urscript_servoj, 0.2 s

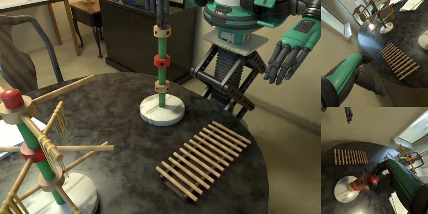R joints 116 20 -83 83 98 -69 12, 525 72 381, 0 -1 -100, 58 81 -1, 23, tips 15 28 124, 23 67 125, 5 66 124, -10 41 57, -21 40 52. L joints 64 113 -43 118 100 -61 14, 411 444 317, 0 0 -100, -100 0 0, 96, tips 15 12 123, 21 -106 124, 4 -106 125, -13 -107 122, -28 -104 102. Torso joints 231. Base. Camera 1019 674 627, -50 -61 -61, -78 63 0
servoj([2.0316, 0.3521, -1.4545, 1.4438, 1.7152, -1.2017, 0.2030]) # right
rq_move(193) # right
set_thumb([0.015, 0.028, 0.124]) # right
set_index([0.023, 0.067, 0.125]) # right
set_middle([0.005, 0.066, 0.124]) # right
set_ring([-0.010, 0.041, 0.057]) # right
set_little([-0.021, 0.040, 0.052]) # right
servoj([1.1222, 1.9718, -0.7576, 2.0678, 1.7480, -1.0590, 0.2359]) # left
rq_move(0) # left
set_thumb([0.015, 0.012, 0.123]) # left
set_index([0.021, -0.106, 0.124]) # left
set_middle([0.004, -0.106, 0.125]) # left
set_ring([-0.013, -0.107, 0.122]) # left
set_little([-0.028, -0.104, 0.102]) # left
set_torso([0.231])
set_base([0.000, 0.000, 0.0000])

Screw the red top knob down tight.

servoj([2.0518, 0.3467, -1.4745, 1.4581, 1.6787, -1.2018, 0.3060]) # right
rq_move(232) # right
set_thumb([0.018, 0.058, 0.112]) # right
set_index([0.021, 0.051, 0.120]) # right
set_middle([0.005, 0.052, 0.119]) # right
set_little([-0.021, 0.041, 0.051]) # right
servoj([1.1218, 1.9713, -0.7587, 2.0661, 1.7482, -1.0583, 0.2345]) # left
set_base([0.000, 0.000, 0.0002])
